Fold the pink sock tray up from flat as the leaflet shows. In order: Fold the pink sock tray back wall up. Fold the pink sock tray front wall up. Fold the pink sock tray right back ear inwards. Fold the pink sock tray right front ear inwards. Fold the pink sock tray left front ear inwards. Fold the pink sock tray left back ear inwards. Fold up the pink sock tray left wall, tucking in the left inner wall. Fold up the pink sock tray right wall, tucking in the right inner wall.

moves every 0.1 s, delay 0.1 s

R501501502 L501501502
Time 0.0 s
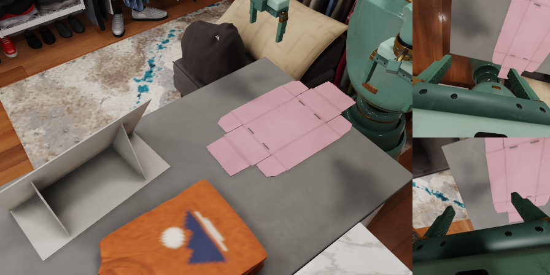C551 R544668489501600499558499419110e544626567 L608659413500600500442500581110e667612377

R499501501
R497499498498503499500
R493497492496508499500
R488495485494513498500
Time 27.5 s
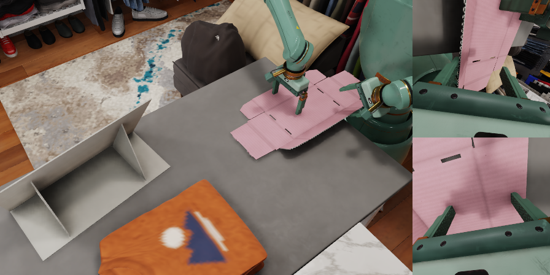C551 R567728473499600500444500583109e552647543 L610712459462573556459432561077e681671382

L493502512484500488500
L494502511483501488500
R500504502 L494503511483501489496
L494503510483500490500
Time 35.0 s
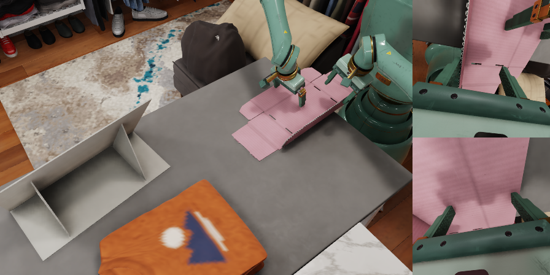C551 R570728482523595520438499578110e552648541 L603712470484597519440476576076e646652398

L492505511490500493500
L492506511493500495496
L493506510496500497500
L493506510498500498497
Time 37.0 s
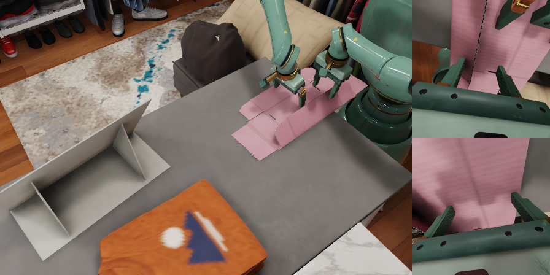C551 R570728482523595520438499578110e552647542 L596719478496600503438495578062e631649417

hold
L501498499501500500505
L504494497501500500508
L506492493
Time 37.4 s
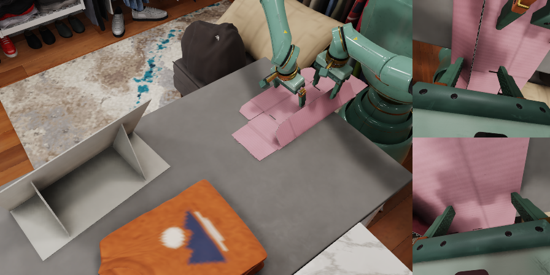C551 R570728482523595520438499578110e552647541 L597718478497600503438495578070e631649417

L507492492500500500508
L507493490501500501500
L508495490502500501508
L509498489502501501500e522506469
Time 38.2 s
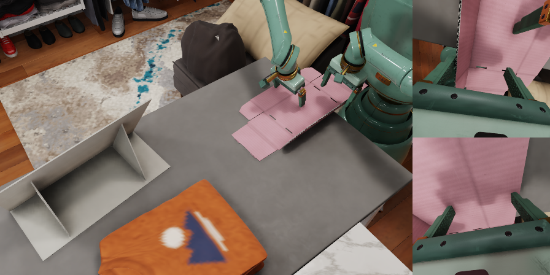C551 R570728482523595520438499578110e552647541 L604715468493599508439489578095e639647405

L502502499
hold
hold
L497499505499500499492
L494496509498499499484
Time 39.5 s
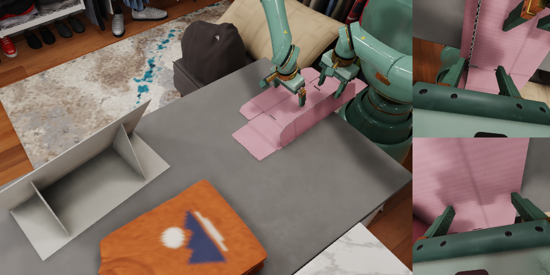C551 R570728482523595520438499578110e552647541 L598715475496600503438495578061e633646414

L492512509
L492513509
L494513509e505517492
L495514507
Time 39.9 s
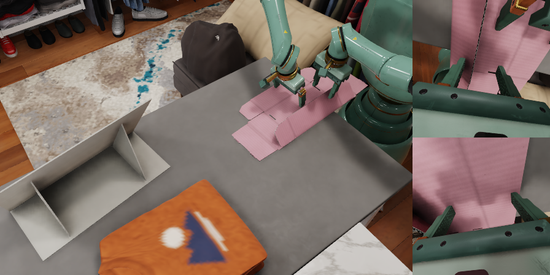C551 R570728482523595520438499578110e552647541 L596719478496600503438495578061e630649418

L496516507
L496518507
L497519506
L497519505
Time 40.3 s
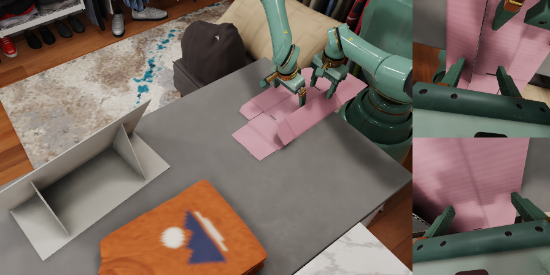C551 R570728482523595520438499578110e552647541 L595721480497600501438497578062e629651421

hold
L498517504
L498516504504500502500
hold
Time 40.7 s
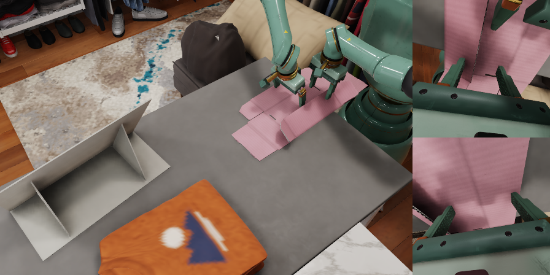C551 R570728482523595520438499578110e552647541 L594722480498600500438499578061e629652422

hold
hold
hold
hold
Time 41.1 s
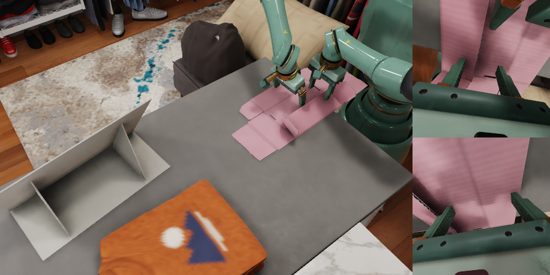C551 R570728482523595520438499578110e552647541 L594724481497600502438497578060e629653421

hold
hold
hold
L501502500
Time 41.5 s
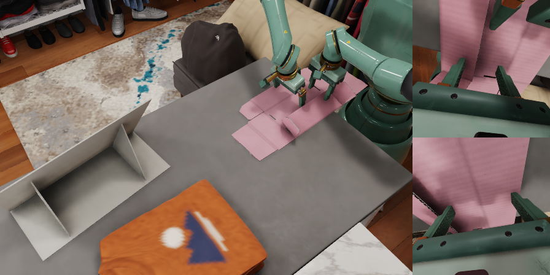C551 R570728482523595520438499578110e552647541 L594724481497600502438496578060e629654421

L503495498501500501505
L505490496
L506487495501500500500
L506486494
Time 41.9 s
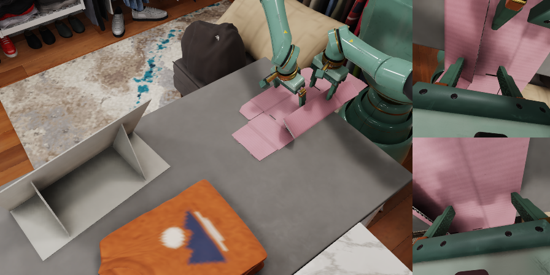C551 R570728482523595520438499578110e552647541 L595721479496600503438496578065e630651419

L506487493501500500507
L507489492
L509492491500500500507
L510495490501500500500
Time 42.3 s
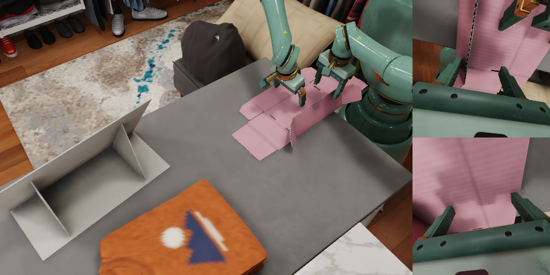C551 R570728482523595520438499578110e552647541 L598716476496600504438495578073e632647414

L510498489501500501508
L509500489502500501500
L509502491502500501506
L507503493502500502500
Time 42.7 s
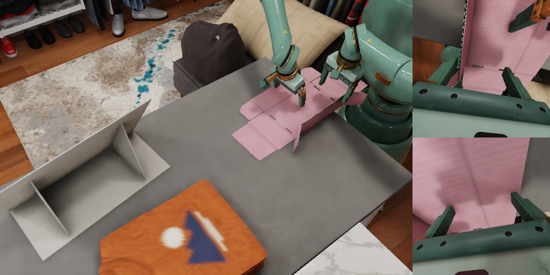C551 R570728482523595520438499578110e552647541 L602714472495600505438493578088e637646408

L505504495502500502500
L502503498502500502500
hold
hold
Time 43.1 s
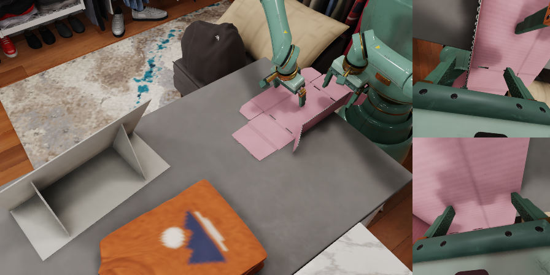C551 R570728482523595520438499578110e552647541 L604715468492599509439488578094e641648403

hold
R498498504 L497502500499500499503
R497492506 L495503498499500500497
R498490508497500499500 L494504496498499500500
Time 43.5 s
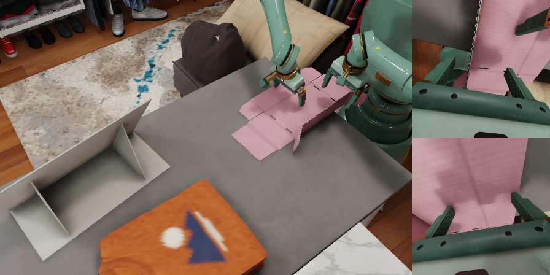C551 R570727483523595520438499578110e552646541 L604715468492599508439488578097e640648403

R501491509495501498500 L494505495497499500497
R500493511492501497500 L492506495497499500500
R500493513490501497500 L491506495497500501497
R502493515489501496500 L491507495497500501500
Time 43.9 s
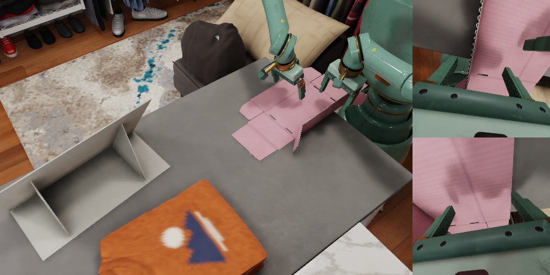C551 R570723486526596512438507578110e551645549 L601717465492600505438491578085e640648404

R504492517488502495500 L491508495496499501497
R505492518487502494500 L492509495496499501500
R505492519486502494500 L493509496496499501496
R506493519485502494500 L494509496496499500500e508510492
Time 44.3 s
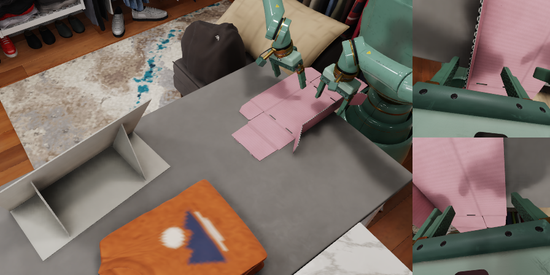C551 R571719492533594494441525577110e552646566 L597720462490600500437494578078e639649405

R506494518485502494500 L494510496496499500500
R506495518485502494500 L495511497497499501500
R507497517485502494500 L497512497497499501496
R508498516485502494500 L498511498497500501500
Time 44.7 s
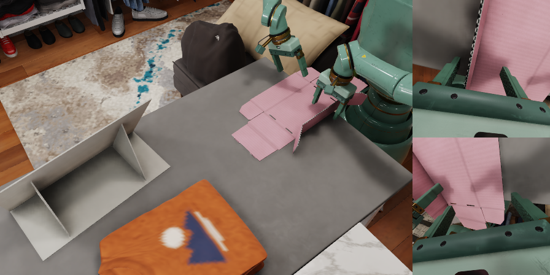C551 R574716499540588473446546571110e558649585 L595724460490599495436497577074e638652407

R509498515485502494500 L498509499497500500500
R509499514486502494500 L498508499497499500500
R509500514487501495500 L498507500
R509502512488501495500 L499508501
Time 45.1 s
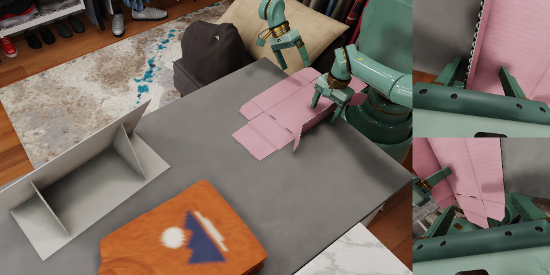C551 R578716504545577455453564561110e567652599 L594728459489599491436500576074e637653408

R508502511489501496500 L500508502500500500503
R505502509491501496500 L501508501499500500503
R503502507493501497500 L501508502499500500497
R501503505 L500508502499500499500
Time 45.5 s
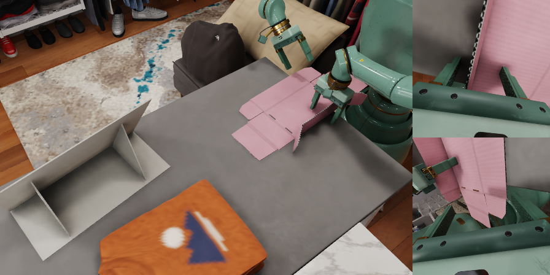C551 R581716508548568444456573552110e572652606 L594728459488599491436499576076e637654408

R501502503
hold
hold
hold
hold
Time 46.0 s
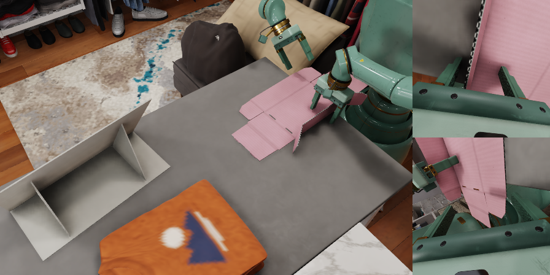C551 R582716508548566442458575550110e573652607 L594728459487599492436498576072e638655408

hold
hold
R498502502
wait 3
R500508498500501500500
R502513494500503499500
R505516491
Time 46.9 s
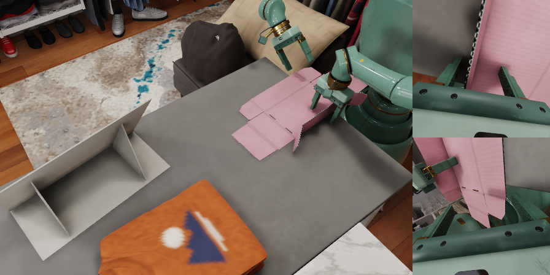C551 R582718508548566442458575551110e573652607 L594728459487599492436498576072e638655408

R508515490
R508513491
R507509493
R505506495
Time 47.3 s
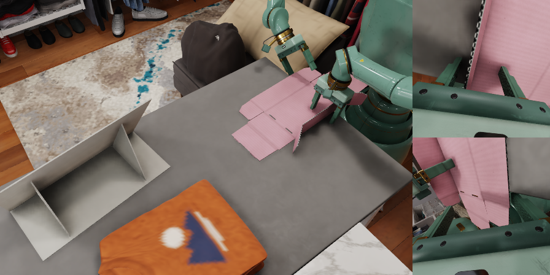C551 R585723503547565441460576551110e570655603 L594728459487599492436498576072e638655408

R503503497
R500498500
R499495502499500500492
R498493503
